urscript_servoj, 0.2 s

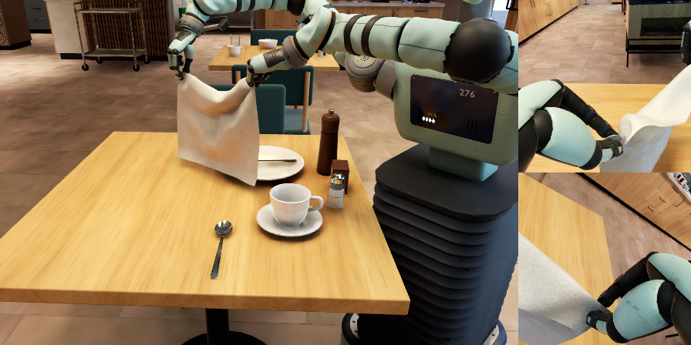R joints 58 128 -52 89 153 -61 -10, 462 -569 256, 0 0 -100, 99 12 0, 0, tips 13 35 103, 14 45 104, 5 37 53. L joints 128 11 -74 80 84 -56 122, 429 -326 275, -22 -63 -74, -94 34 0, 0, tips 12 -34 104, 14 -45 106, 6 -38 54. Torso joints 131. Camera 1046 359 492, -61 -66 -43, -74 68 0
servoj([1.0174, 2.2313, -0.9139, 1.5565, 2.6753, -1.0630, -0.1792]) # right
rq_move(255) # right
set_thumb([0.013, 0.035, 0.103]) # right
set_index([0.014, 0.045, 0.104]) # right
set_middle([0.005, 0.037, 0.053]) # right
servoj([2.2281, 0.1857, -1.2972, 1.3943, 1.4654, -0.9849, 2.1333]) # left
rq_move(255) # left
set_thumb([0.012, -0.034, 0.104]) # left
set_index([0.014, -0.045, 0.106]) # left
set_middle([0.006, -0.038, 0.054]) # left
set_torso([0.131])

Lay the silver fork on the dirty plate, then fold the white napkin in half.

rq_move(254) # right
set_thumb([0.014, 0.046, 0.099]) # right
set_index([0.016, 0.035, 0.099]) # right
set_middle([0.005, 0.038, 0.053]) # right
set_thumb([0.014, -0.041, 0.102]) # left
set_index([0.015, -0.038, 0.103]) # left
